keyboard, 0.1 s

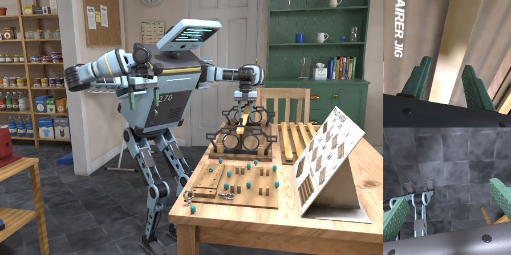R -204 243 1437, 0 100 0, -75 0 -66, 110. L 272 353 1746, 0 100 0, 98 0 -22, 43. Base. Camera 1250, 0 23 97, 100 2 0

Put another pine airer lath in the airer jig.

L> r2
